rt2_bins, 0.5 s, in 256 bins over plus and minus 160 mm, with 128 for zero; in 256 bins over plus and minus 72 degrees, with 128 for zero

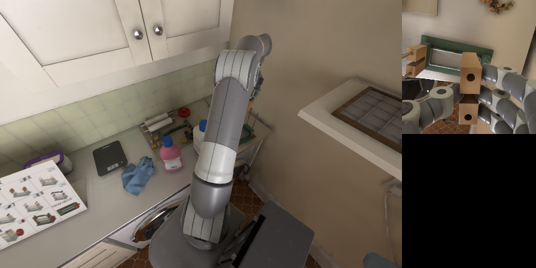R 290 -630 312, 2 -3 -100, -16 -99 2, 13, tips 0 -19 174, 30 20 177, 0 17 177, -30 20 177. Base. Head -49 49. Camera -9 98 862, 43 -49 -76, -75 -66 0

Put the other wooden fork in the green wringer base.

0 88 88 122 129 130 114 255 128 128 129 128 128 128 128 128 128 128 128 128 128 128 128 128 128
